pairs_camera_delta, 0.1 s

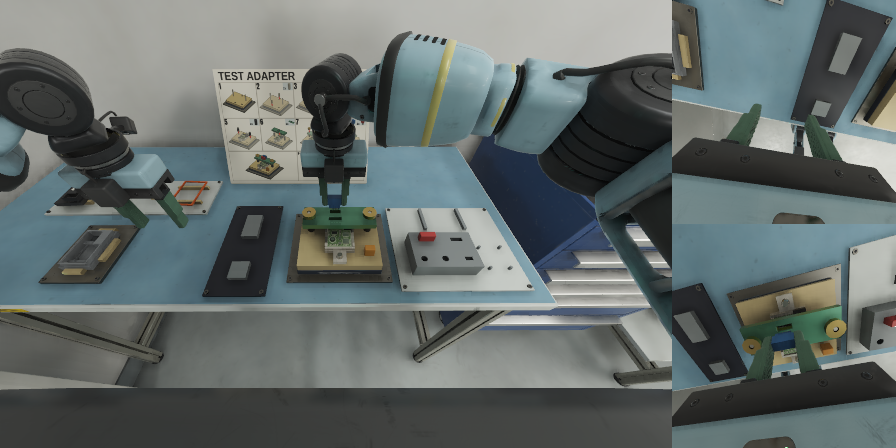R -3 -53 470, 0 65 76, 100 0 0, 29. L -314 -7 401, 0 64 77, 100 0 1, 62. Base. Head 0 50. Camera 1305, 0 -64 -77

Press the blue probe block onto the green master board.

R: position x=+1 y=+2 z=+4 rotation rx=+0.2 ry=-0.1 rz=+0.1 grip=-29 | L: position x=+0 y=+0 z=+0 | base forward=+0 left=+0 turn_left=+0.0 | head pan=+0.1 tilt=-0.1
